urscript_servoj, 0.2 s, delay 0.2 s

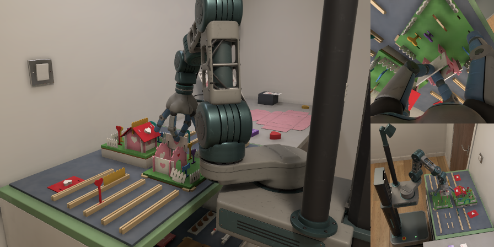R joints -47 90 4 121 -9 50 -124, 441 -72 132, 13 2 -99, 1 100 2, 0, tips 0 -7 156, 98 0 155, 0 8 156, -99 0 155. Torso joints 596. Base. Camera -152 761 470, 54 -80 -27, -83 -56 0
servoj([-0.8214, 1.5662, 0.0668, 2.1186, -0.1614, 0.8704, -2.1720])
rq_move(255)
set_thumb([0.000, -0.007, 0.156])
set_index([0.098, 0.000, 0.155])
set_middle([0.000, 0.008, 0.156])
set_ring([-0.099, 0.000, 0.155])
set_torso([0.596])
set_base([0.000, 0.000, 0.0000])

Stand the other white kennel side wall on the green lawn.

servoj([-0.8223, 1.5650, 0.0873, 2.1355, -0.1559, 0.8332, -2.1781])
set_thumb([0.000, 0.020, 0.135])
set_middle([0.000, -0.032, 0.120])
set_ring([-0.097, 0.000, 0.156])
set_base([0.000, 0.000, -0.0001])
